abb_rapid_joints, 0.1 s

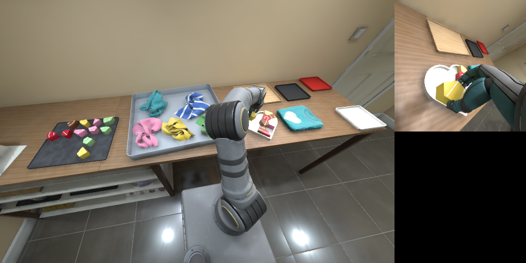R joints -26 33 -64 102 22 30 15, 487 -251 156, -1 1 -100, 55 -83 -1, 38, tips 12 13 105, 18 64 105, 3 63 105. Torso joints 562. Base. Head -10 52. Camera 14 145 678, 61 -11 -79, -17 -98 0
MoveAbsJ [-25.6,32.6,-64.0,102.2,22.3,30.3,14.7], vmax, fine, tool0;
g_MoveTo 37.7;
Set_thumb [12.1,13.2,104.6];
Set_index [18.0,64.2,105.3];
Set_middle [3.1,62.8,105.0];
Set_torso [562.3];
Set_base [0.0,0.0,0.0];
Set_head [-10.1,51.9];

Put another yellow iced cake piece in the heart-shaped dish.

MoveAbsJ [-2.4,28.7,-48.2,98.1,28.5,27.0,-7.8], vmax, fine, tool0;
g_MoveTo 23.1;
Set_thumb [12.6,19.1,103.9];
Set_index [17.9,61.9,104.8];
Set_middle [3.2,61.3,104.5];
Set_base [-0.1,-0.2,0.0];
